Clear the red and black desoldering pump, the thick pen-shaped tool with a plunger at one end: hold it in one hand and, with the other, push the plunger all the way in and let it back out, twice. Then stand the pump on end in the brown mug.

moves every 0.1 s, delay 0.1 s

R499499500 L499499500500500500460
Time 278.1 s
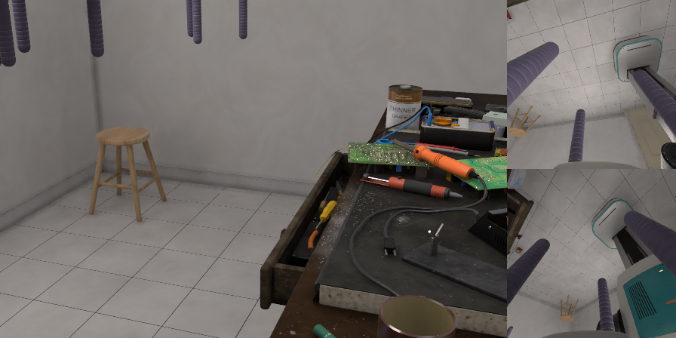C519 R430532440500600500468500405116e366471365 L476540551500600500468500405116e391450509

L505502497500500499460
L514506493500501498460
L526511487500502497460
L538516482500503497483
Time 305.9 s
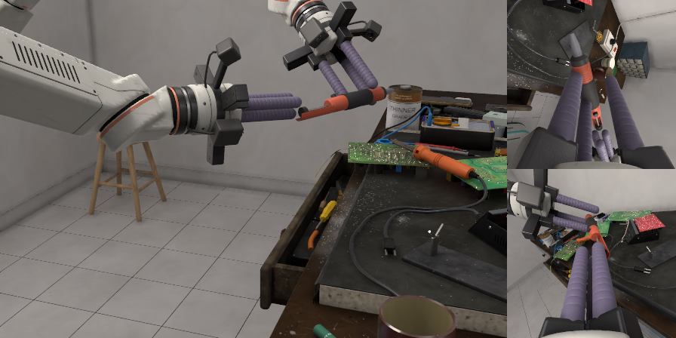C519 R514552461589506546543455422010e397508364 L541553471542560431531420449037e429470538

R520497513e514510516
R515497510
R511498508
R507498504
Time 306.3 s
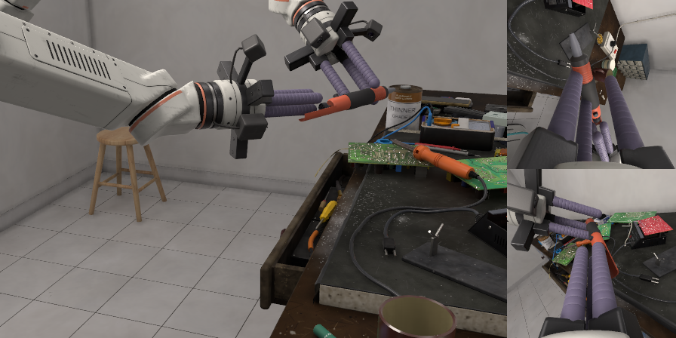C519 R521552466589506545543455422010e402510370 L542553472543560432531420449037e429470538

R503498502
hold
hold
R495498497
R488497494
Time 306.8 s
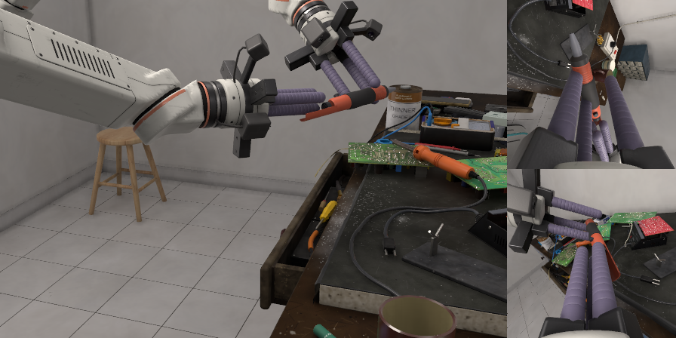C519 R522551466589506545543455422010e402510372 L542553472543560432531420449037e429470538

R486492497
R486487502
R497486510
R510488517
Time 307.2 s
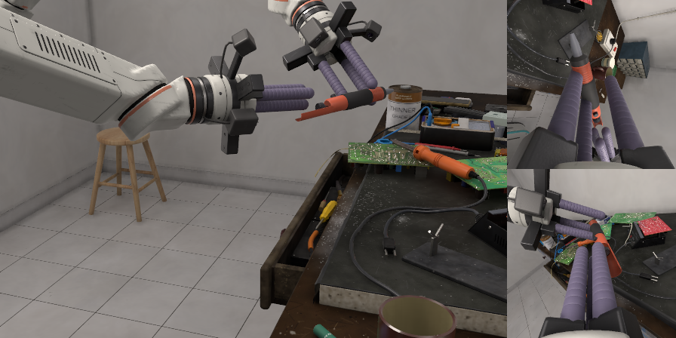C519 R517549466589506546543454422010e400506369 L541553471541560431531420449037e429470538

R521492518
R524498515
R517504507e511516511 L499499500
R509506499
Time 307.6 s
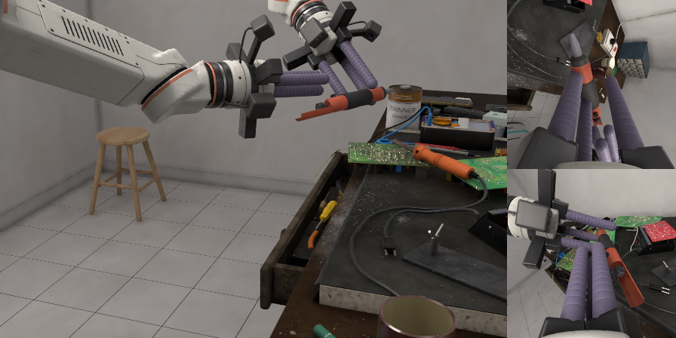C519 R524546472589506546543454422010e405506378 L541553471541560431531420449037e429470538

R502504496
hold
hold
hold
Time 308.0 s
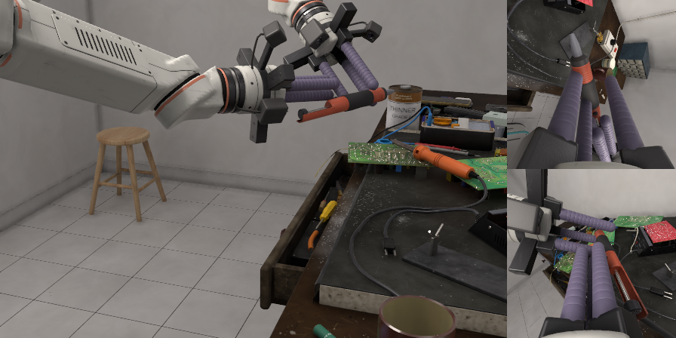C519 R528548473589506546543454422010e406509379 L541553471542560431531420449037e429470537

R496497500
R490493498
R477494490
R465497481
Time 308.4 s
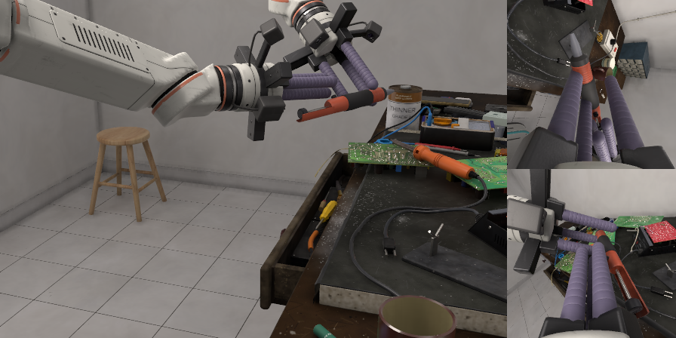C519 R526547473589506546543455422010e405507378 L541553471541560431531420449037e429470538

R461501474
R463504473e480501468
R475509477e486509474 L499499499
R489513483e493514482
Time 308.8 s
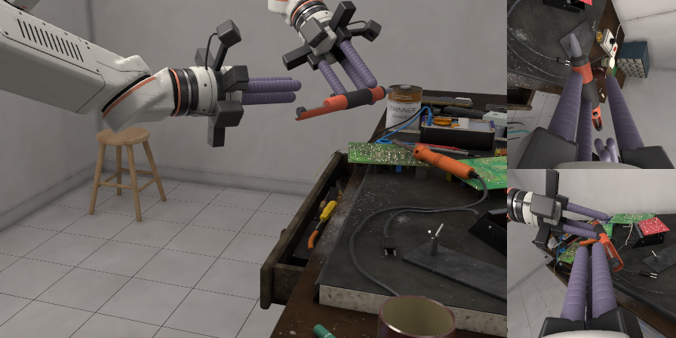C519 R511547463589506545543455422010e396503366 L541553471541560431531420449037e429470538

R500512491
R506507498
R511501505
R516499510
